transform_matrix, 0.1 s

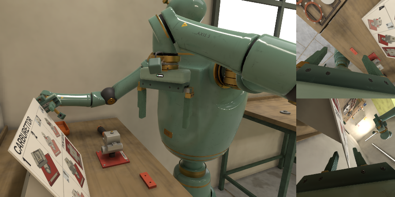R 593 -163 209, 9 100 0, -87 8 50, 45. L 339 244 282, 0 0 -100, 50 -87 0, 110. Base. Camera 601 641 444, -47 -85 -23, -88 48 3
right matrix: -0.494 -0.865 0.088 0.593 0.043 0.077 0.996 -0.163 -0.868 0.496 0.000 0.209; gripper: 0.045
left matrix: 0.867 0.498 0.001 0.339 0.498 -0.867 0.002 0.244 0.002 -0.001 -1.000 0.282; gripper: 0.110
base: 0.000 0.000 0.000

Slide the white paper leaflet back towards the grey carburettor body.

right matrix: -0.491 -0.867 0.088 0.593 0.042 0.078 0.996 -0.165 -0.870 0.493 -0.001 0.210
base: 0.000 0.000 0.001
